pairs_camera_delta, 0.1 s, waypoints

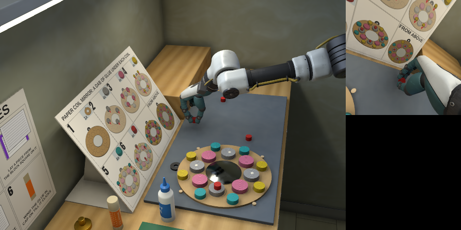R 64 10 1179, 7 85 53, -83 -25 50, 8, tips 15 31 124, 23 51 125, 6 58 125, -10 42 57, -22 41 51. Base. Camera 684, -7 -85 -53

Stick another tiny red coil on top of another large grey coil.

position x=+9 y=+0 z=-19 rotation rx=-0.1 ry=+0.0 rz=-0.1 grip=-8 thumb thumb_x=+0 thumb_y=+9 thumb_z=-2 index index_x=-1 index_y=-2 index_z=-1 middle middle_x=-1 middle_y=-7 middle_z=-3 ring ring_x=+0 ring_y=+0 ring_z=+0 little little_x=+1 little_y=-1 little_z=+1 | base forward=+0 left=+0 turn_left=+0.0
